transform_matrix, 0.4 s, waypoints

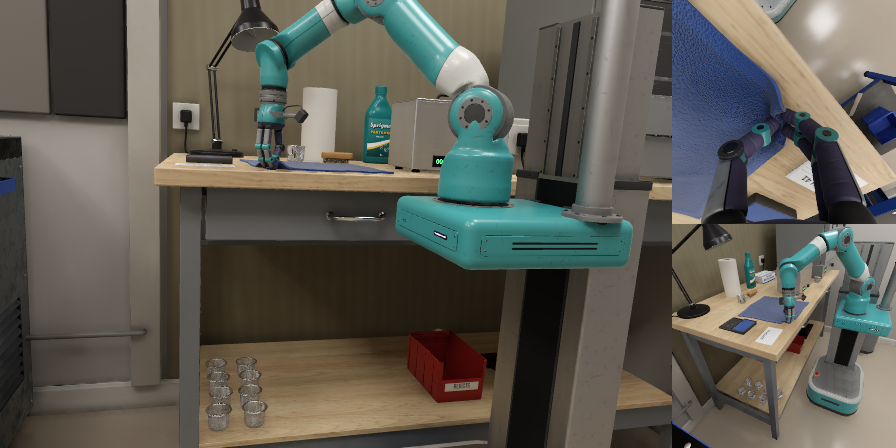R 402 -290 917, 3 3 -100, 66 75 4, 1, tips 0 -12 123, 10 3 124, -10 3 124. Camera 546 859 976, -25 -95 -16, -97 25 5
matrix: -0.749 0.662 0.028 0.402 0.663 0.748 0.029 -0.290 -0.002 0.041 -0.999 0.917; gripper: 0.001; thumb: 0.000 -0.012 0.123; index: 0.010 0.003 0.124; middle: -0.010 0.003 0.124

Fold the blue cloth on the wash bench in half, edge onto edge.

matrix: -0.728 0.686 0.021 0.400 0.686 0.727 0.019 -0.291 -0.002 0.028 -1.000 0.931; gripper: 0.000; thumb: 0.000 0.009 0.113; index: 0.010 -0.012 0.116; middle: -0.010 -0.013 0.115
